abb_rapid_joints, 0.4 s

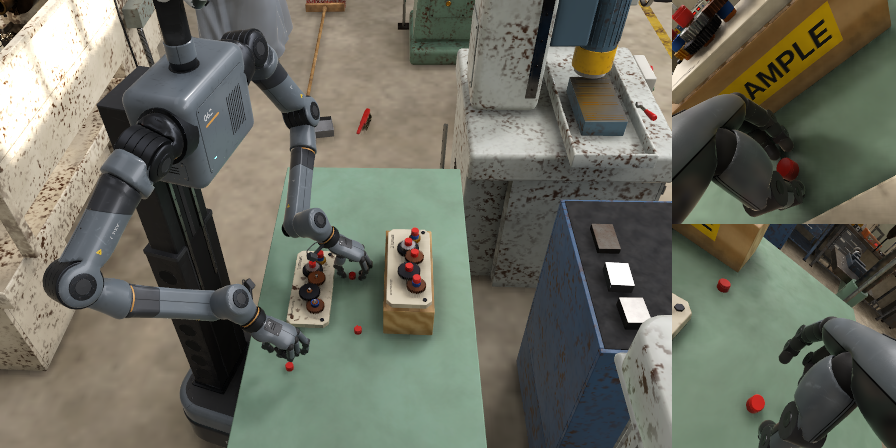R joints -16 67 -50 114 -23 -34 85, 343 -270 74, 0 0 -100, 99 10 0, 43, tips 17 6 120, 27 87 121, 6 44 75, -13 40 67. L joints 16 30 -80 91 -17 -72 108, 399 65 16, 0 0 -100, -95 -30 0, 33, tips 17 -22 123, 26 -72 124, 6 -72 124, -13 -40 66. Torso joints 903. Base. Camera 815 -1018 1358, -28 66 -70, 94 34 -5
T_ROB_R: MoveAbsJ [-16.2,67.4,-50.3,114.3,-22.7,-33.9,84.8], vmax, fine, tool0;
T_ROB_R: g_MoveTo 42.7;
T_ROB_R: Set_thumb [16.5,6.1,119.6];
T_ROB_R: Set_index [27.3,86.8,121.1];
T_ROB_R: Set_middle [5.6,43.8,74.8];
T_ROB_R: Set_ring [-13.1,40.3,66.5];
T_ROB_L: MoveAbsJ [16.1,30.1,-80.0,91.2,-16.5,-72.4,108.1], vmax, fine, tool0;
T_ROB_L: g_MoveTo 33.0;
T_ROB_L: Set_thumb [16.9,-22.5,123.1];
T_ROB_L: Set_index [25.8,-71.7,124.4];
T_ROB_L: Set_middle [5.6,-72.4,124.1];
T_ROB_L: Set_ring [-13.1,-40.2,66.1];
Set_torso [903.1];
Set_base [0.0,0.0,0.0];

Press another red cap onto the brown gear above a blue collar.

T_ROB_R: g_MoveTo 43.0;
T_ROB_R: Set_thumb [16.1,6.6,119.8];
T_ROB_R: Set_index [27.0,86.4,121.0];
T_ROB_R: Set_middle [5.6,43.8,74.9];
T_ROB_R: Set_ring [-13.2,40.2,66.1];
T_ROB_L: MoveAbsJ [16.0,30.1,-80.0,91.2,-16.6,-72.3,108.1], vmax, fine, tool0;
T_ROB_L: g_MoveTo 36.1;
T_ROB_L: Set_thumb [16.8,-21.3,123.8];
T_ROB_L: Set_index [25.6,-73.8,125.4];
T_ROB_L: Set_middle [5.6,-73.0,124.7];
T_ROB_L: Set_ring [-13.1,-40.2,67.4];
